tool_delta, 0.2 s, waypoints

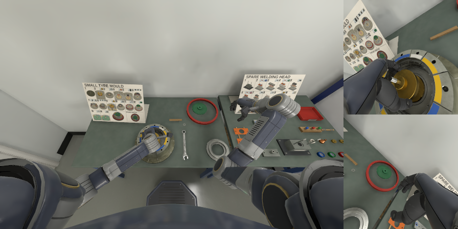R 344 532 364, 0 100 0, -17 0 99, 54, tips 15 12 124, 24 81 126, 6 81 126, -10 40 66, -21 39 60. L -122 742 314, -1 100 0, 34 0 -94, 72, tips 16 -6 124, 24 -93 125, 7 -92 126, -10 -43 56, -22 -41 51. Base. Head 0 56. Camera 831, 0 83 56, 100 0 0

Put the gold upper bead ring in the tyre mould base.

R501500500500500500542t499471496i499530493m499522496r499510529l500500515 L500500498500500500485t502466495i498517500m500517498r500500500l500500500 B500500500
